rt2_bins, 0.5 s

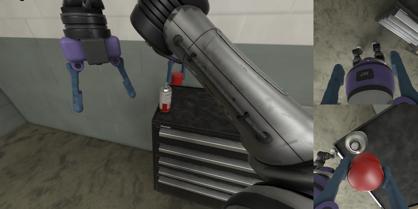R 540 -402 196, 0 -1 -100, 0 -100 1, 66. L 371 -62 269, 0 0 -100, 0 -100 0, 100. Camera 116 -45 404, 72 -42 -56, -51 -86 0

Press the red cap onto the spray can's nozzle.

0 150 152 129 128 128 128 111 128 128 128 128 128 128 0
